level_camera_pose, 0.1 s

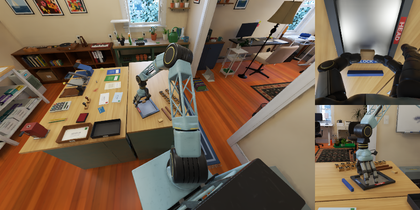R -149 801 795, -4 100 -3, -87 -5 -50, 32, tips 0 -29 158, 30 100 173, 0 26 160, -30 100 174. Camera 845, 0 74 68, 100 0 0
R463700449496600497413495450032t500500500i500500500m500500500r500500500

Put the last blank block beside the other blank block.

R463700448496600497413495450017t500502499m500496498r500500499
